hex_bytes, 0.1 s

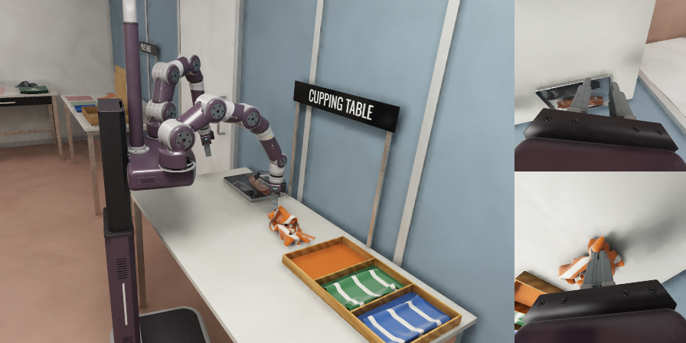R 121 773 1585, 0 100 0, 11 0 99, 2. L -226 668 1982, 13 96 26, -25 -22 94, 34. Base. Camera 885, 2 36 93, 100 -6 0

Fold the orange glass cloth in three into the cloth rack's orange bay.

7FA7CA785803803791FFF7997A37FA7CD7B4811A24800800800
